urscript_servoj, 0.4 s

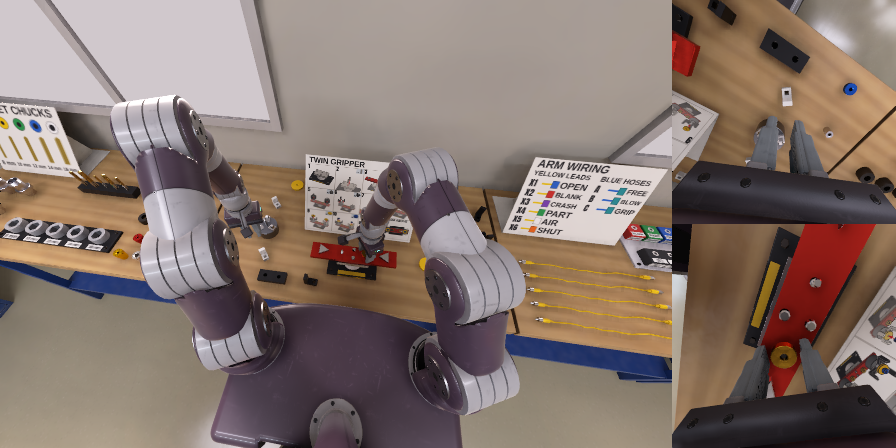R joints -24 37 31 96 -1 15 82, 394 -38 90, 1 0 -100, 84 54 0, 40. L joints 24 25 21 112 0 22 -4, 371 329 182, 0 0 -100, -36 93 0, 19. Torso joints 841. Base. Head 8 57. Camera 12 12 854, 53 8 -84, 14 -99 0
servoj([-0.4247, 0.6519, 0.5489, 1.6688, -0.0101, 0.2658, 1.4342]) # right
rq_move(147) # right
servoj([0.4257, 0.4335, 0.3664, 1.9555, 0.0064, 0.3844, -0.0627]) # left
rq_move(202) # left
set_torso([0.841])
set_base([0.000, 0.000, 0.0000])
set_head([0.1452, 0.9980])

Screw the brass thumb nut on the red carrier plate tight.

servoj([-0.4246, 0.6525, 0.5504, 1.6637, -0.0059, 0.2738, 0.4841]) # right
set_base([0.000, 0.000, 0.0005])
